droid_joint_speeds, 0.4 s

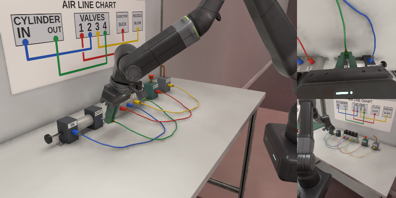R joints -16 51 72 -16 40 42, 716 87 62, 33 -9 -94, 26 96 0, 14. Torso joints 459. Camera 424 852 419, 19 -92 -33, -98 -20 0

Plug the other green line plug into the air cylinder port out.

[0.06, 0.09, -0.08, -0.07, 0.02, 0.17, 1.00, 0.000]
